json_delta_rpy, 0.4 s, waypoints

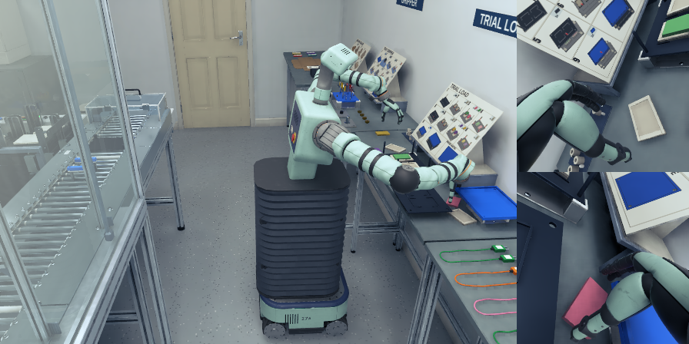R 556 -263 32, 1 2 -100, 59 80 2, 80, tips 13 -7 104, 18 86 105, 3 86 106. L 472 289 142, 0 0 -100, -85 52 0, 67, tips 13 0 105, 18 -79 105, 3 -79 105. Base. Camera -231 -1599 877, 1 88 -47, 100 -3 -3

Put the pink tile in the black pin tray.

{"right": {"position": {"x": -0.8, "y": -0.8, "z": -19.9}, "rotation": {"roll": -0.4, "pitch": -0.3, "yaw": 0.0}, "thumb": {"thumb_x": 0.0, "thumb_y": -0.5, "thumb_z": 0.7}, "index": {"index_x": 0.0, "index_y": -0.1, "index_z": 0.0}, "middle": {"middle_x": 0.0, "middle_y": 0.2, "middle_z": 0.0}}, "left": {"position": {"x": 0.2, "y": 0.2, "z": -0.1}, "thumb": {"thumb_x": 0.1, "thumb_y": -0.2, "thumb_z": 0.0}, "index": {"index_x": -0.1, "index_y": -0.5, "index_z": -0.1}, "middle": {"middle_x": 0.1, "middle_y": -0.2, "middle_z": 0.0}}, "base": {"forward": 0.0, "left": -0.2, "turn_left": 0.0}}
